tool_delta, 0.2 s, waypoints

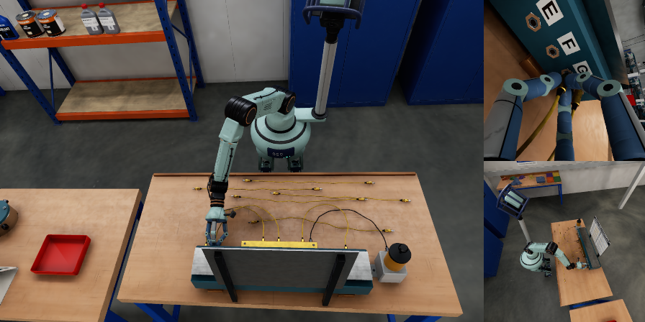R -233 1246 573, -7 34 -94, -88 -47 -11, 7, tips 0 -13 146, 8 4 145, -11 7 146. Base. Camera 1310, -8 78 62, 100 10 0

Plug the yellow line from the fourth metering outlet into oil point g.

R500500500500500500493t500506497i494497497m509495495
